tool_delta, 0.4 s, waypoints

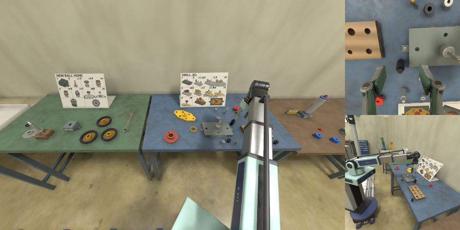R 465 563 543, 0 100 0, -100 0 -1, 58. Base. Camera 716, 0 71 71, 100 0 0

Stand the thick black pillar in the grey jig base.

R450492560500500499500 B500500500
